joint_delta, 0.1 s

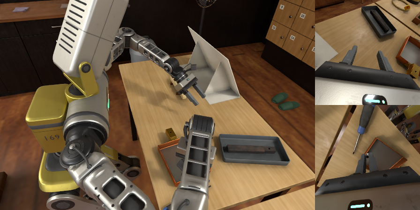R joints 104 57 -98 123 -81 90 -172, 363 -208 112, 0 0 -100, -84 54 0, 10. L joints 95 62 -107 113 -98 23 6, 512 142 105, 54 -62 -57, -75 -66 0, 59. Torso joints 284. Base. Camera 177 -550 732, 14 73 -67, 98 -18 1

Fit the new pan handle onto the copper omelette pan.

R503499502499503503500497 L459555553469745542193500 T498 B500500500
